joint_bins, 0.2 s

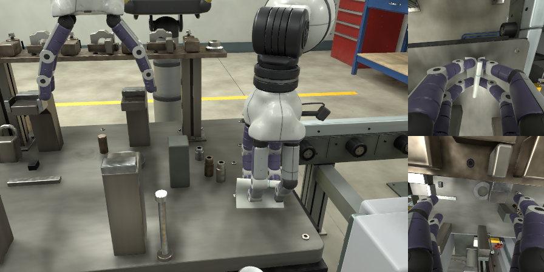R joints 88 33 -81 95 89 -98 -32, 720 -207 332, 0 0 -100, -7 100 0, 202, tips 29 -117 235, 29 116 235, -29 116 235, -29 -116 235. L joints 76 6 -76 42 -108 88 27, 929 143 138, 0 0 -100, 99 -13 0, 6, tips 30 17 233, 29 -14 232, -29 -15 232, -29 15 232. Torso joints 495. Camera 1518 -96 572, -88 15 -44, 17 99 0

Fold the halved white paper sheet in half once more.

128 128 128 128 128 128 128 255 128 128 128 128 128 128 128 128 128 128 128 128 129 128 128 129 128 129 128 0 128 114 122 128 147 119 128 147 119 128 108 119 128
